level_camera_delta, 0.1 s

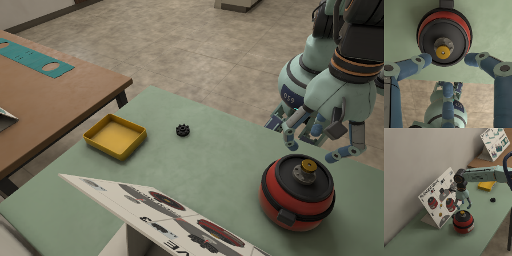R 214 329 279, 0 100 0, -53 0 85, 55, tips 0 -35 146, 31 18 147, -31 18 147. Camera 537, -3 71 70, 100 4 0

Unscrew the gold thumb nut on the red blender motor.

R501506498500519500501t500500500i500500500m500500500
